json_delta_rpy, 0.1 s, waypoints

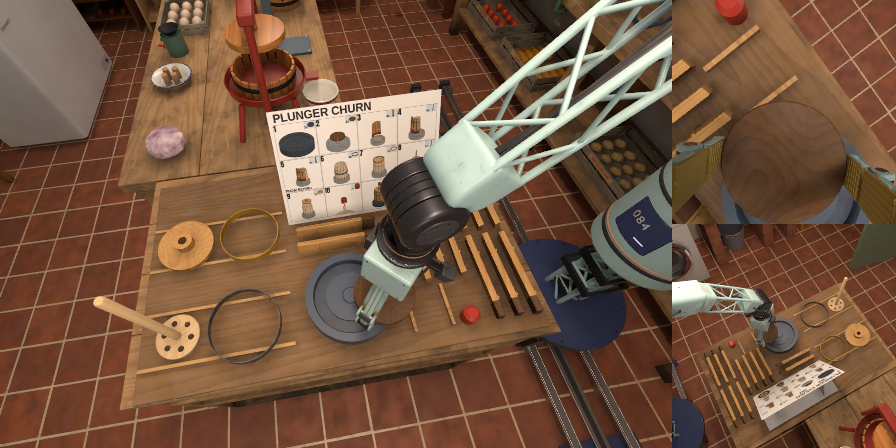R 884 92 931, 2 0 -100, 71 71 1, 131. Camera 1009 291 1593, -6 -50 -86, -99 16 -2

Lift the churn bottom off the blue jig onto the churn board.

{"arm": {"position": {"x": -39.7, "y": 15.2, "z": 0.0}, "rotation": {"roll": 0.1, "pitch": 1.1, "yaw": 0.0}, "grip": 0.69}}
